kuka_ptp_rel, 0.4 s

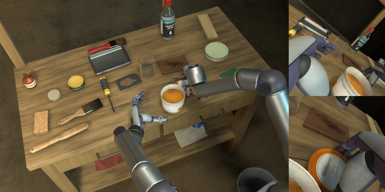R joints 1 38 96 -80 47 106, 637 -370 14, 2 -2 -100, 61 -79 2, 106, tips 16 -14 134, 28 115 137, 6 114 138, -17 110 134. L joints -14 55 66 75 38 -31, 636 -121 112, -19 -93 -31, -98 20 0, 106, tips 16 29 126, 30 -130 128, 5 -131 128, -19 -131 124. Camera 172 389 1143, 42 -41 -81, -76 -65 -7

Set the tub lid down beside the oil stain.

R: PTP_REL {A1 -0.03, A2 -0.04, A3 -0.03, A4 0.08, A5 0.03, A6 -0.08}
R: SET_thumb({thumb_x -0.1, thumb_y -6.7, thumb_z -3.7})
R: SET_index({index_x 0.7, index_y 7.4, index_z -4.2})
R: SET_middle({middle_x 0.0, middle_y 6.6, middle_z -2.4})
R: SET_ring({ring_x -0.5, ring_y 6.4, ring_z -1.0})
L: PTP_REL {A1 6.59, A2 -8.45, A3 7.17, A4 -2.77, A5 5.86, A6 -0.61}
